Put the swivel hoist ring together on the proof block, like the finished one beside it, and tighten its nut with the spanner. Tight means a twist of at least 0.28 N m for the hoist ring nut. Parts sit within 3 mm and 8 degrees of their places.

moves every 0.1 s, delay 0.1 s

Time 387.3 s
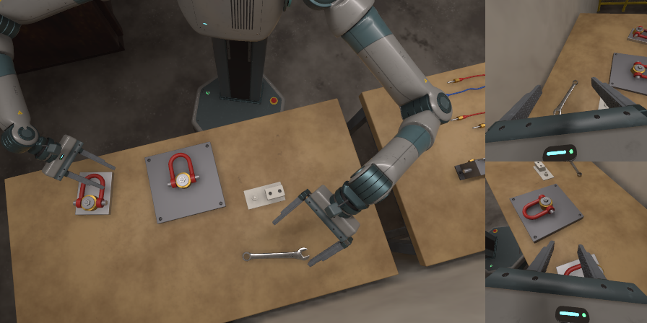C578 R387752289558576472457500410060e328683390 L531715238447572454438505578128e623697326

L495526493505510487460
L493530492506513484460
L493532491507514483460
L493532490507514483460
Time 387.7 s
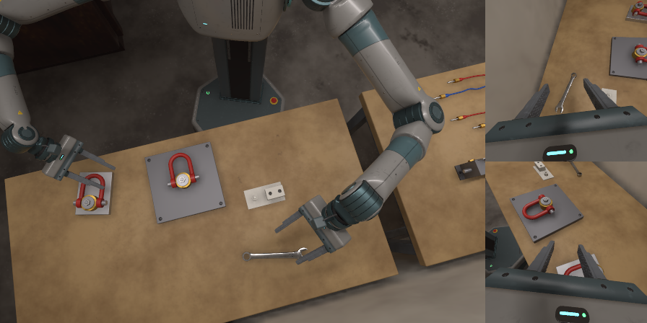C578 R387752289558576472457500410060e328683390 L529724235454582466450508586070e615696318

L494533490507514482469
L494533491507514482500
L494533491507514482500
L494533490507514482500
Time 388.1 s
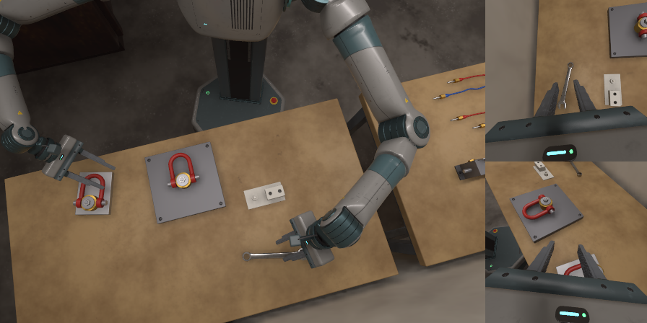C578 R387752289558576472457500410060e328683390 L527736232467592480467508594039e602694309

L494533490506514482500
L494533490506514482500
L494535490506514482500
L494541490506514483500
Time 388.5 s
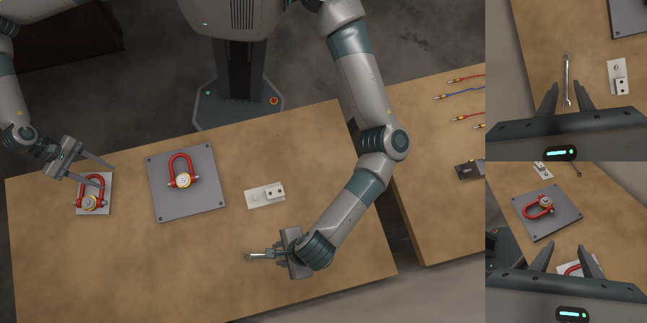C578 R387752289558576472457500410060e328683390 L524748228485598492484505599039e586692300

L495548491506513484500
L497553494504510488500
L499552497502506493500
L501543499
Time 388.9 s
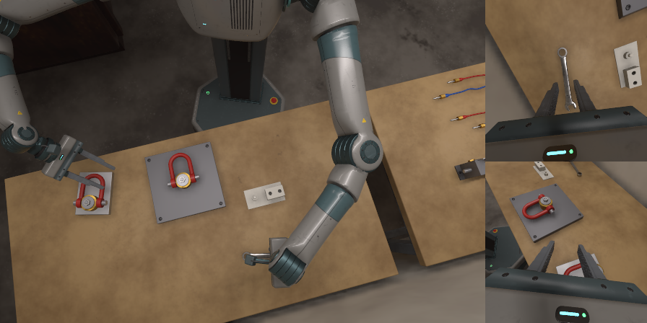C578 R386752289558576472457500410060e328683390 L522765225499600500498500600039e571695297

L502532501
L501518501
L501508501
hold
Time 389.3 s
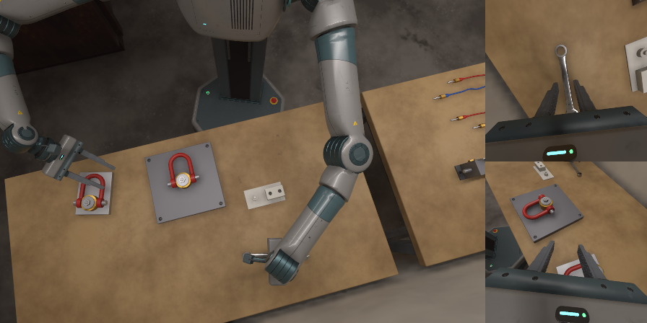C578 R387752289558576472457500410060e328683390 L523774225500600500498500600039e568698297

L501500501500500499500
hold
hold
hold
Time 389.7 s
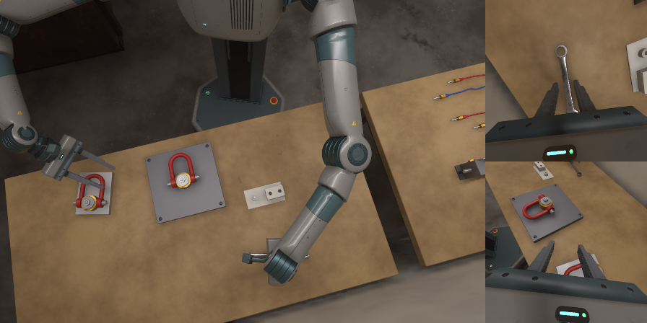C578 R387752289558576472457500410060e328683390 L523774225501600500498500600039e568698297

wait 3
L502503501
L502508501500501501500
L502513501
L502515501
L502514501
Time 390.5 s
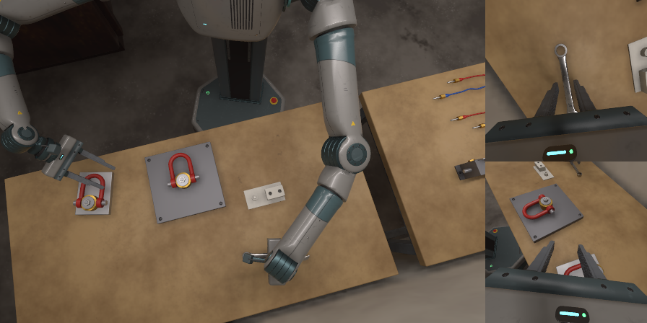C578 R387752289558576472457500410060e328683390 L523778225500600500499500600039e567700298

L501511501
L501506501
hold
hold
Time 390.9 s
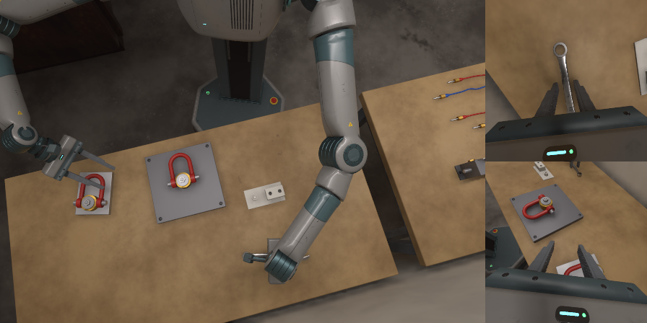C578 R387752289558576472457500410060e328683390 L523781224500600500499500600039e566701298

L501499501500500500461
hold
hold
hold
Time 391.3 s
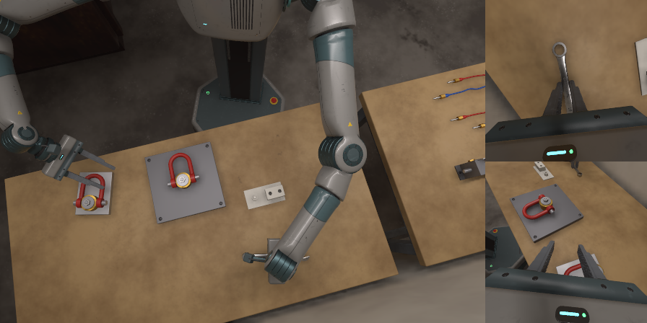C578 R387752289558576472457500410060e328683390 L523781224500600500499500600019e566701298

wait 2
L501489502
L501478502
L501459501
L500444503
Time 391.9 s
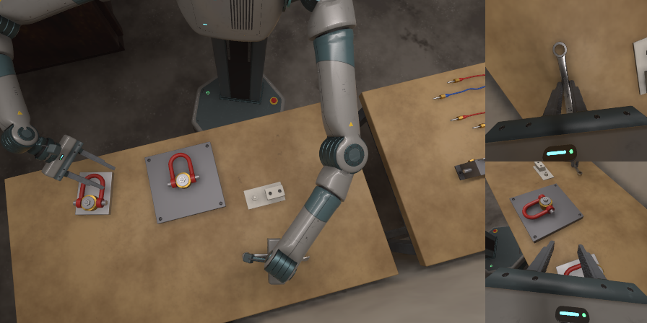C578 R387752289558576472457500410060e328683390 L523775224500600500499500600019e568698297

L494437510
L486440520500499499500e508482496
L474457534500499498500
R501499501 L465475545501498497500
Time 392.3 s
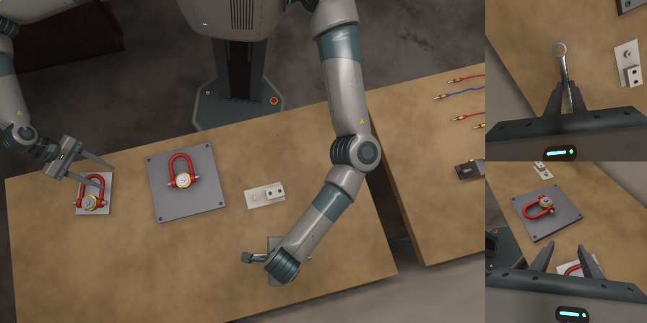C578 R387752289558576472457500410060e328683390 L520757228500600499499501600019e573692296

L458489553501498496500
L456496556501498496500
L455498557501498496500
L455499557501498497500e478501496
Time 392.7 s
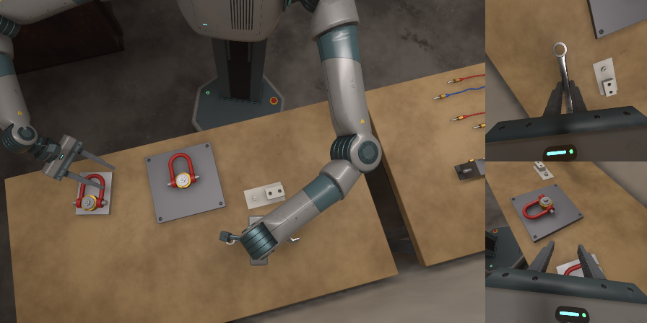C578 R387752289558576472457500410060e328683390 L506753245505600499496501600019e570695296

L455500557501498497500e475491493
L454500557501498497500e472486492
L455499557501498496500e468480491
L455499558502498496500e462486493
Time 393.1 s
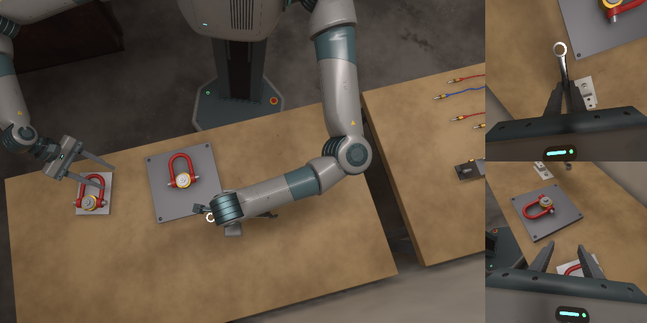C578 R387752289558576472457500410060e328683390 L490753263509600499494501600019e562691294

L455498558501498496500e458486494
L455500557501498497500e455488496
L459504552501498497500e456494499
L465509545501498497500
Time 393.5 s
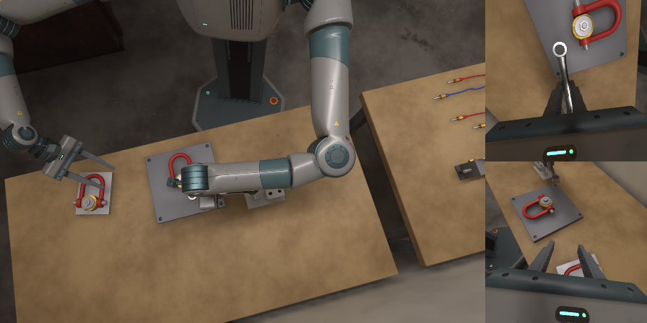C578 R387752289558576472457500410060e328683390 L475753282514599500492501600019e548687292

L476515533
L486517520
L495512509
L499506504
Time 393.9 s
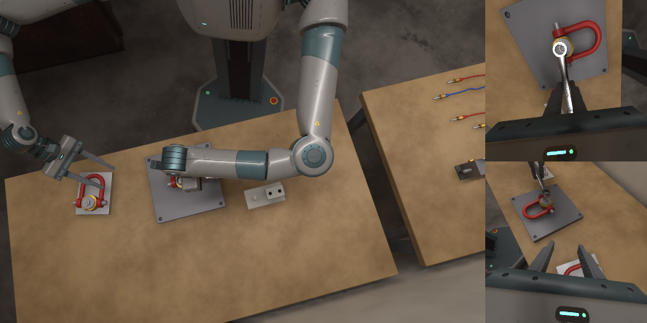C578 R387752289558576472457500410060e328683390 L466758292516599501490500600019e541690294

hold
hold
hold
hold
hold
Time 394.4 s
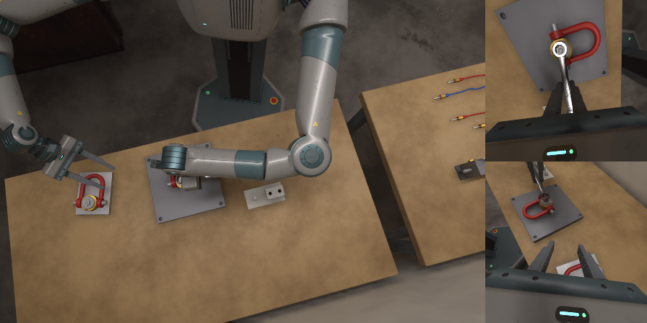C578 R387752289558576472457500410060e328683390 L466759292516599502490500600019e541690294

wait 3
L502498501
hold
hold
L502499501
hold
hold
L502501502
L502503502500501500500
L502504502
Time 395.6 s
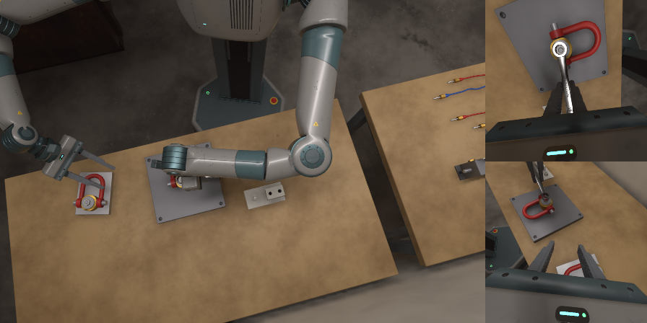C578 R387752289558576472457500410060e328683390 L466760292516599502490500600019e541691294

L501503501
L501501500
L502501499
L503500500
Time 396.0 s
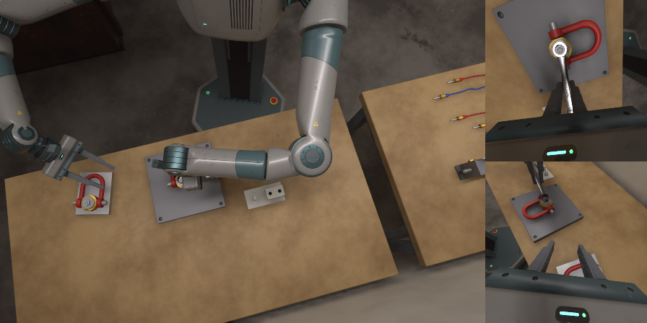C578 R387752289558576472457500410060e328683390 L467761292515599501491500600019e541691294

L504500501
L504502501499500504500
L505506502499500508500
L504508501499500511500
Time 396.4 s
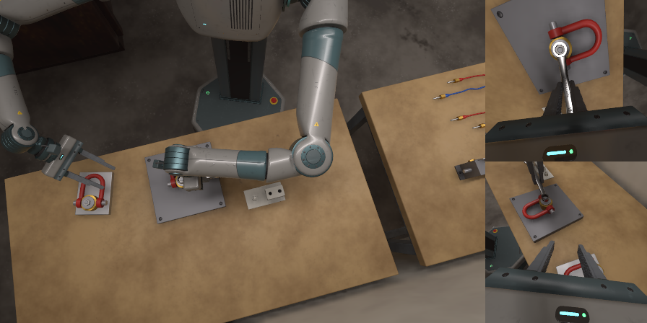C578 R386752289558576472457500410060e328683390 L467762292513599501491500600019e545692294

L504509501499500511500
L503507501
L502504501500499503500
hold
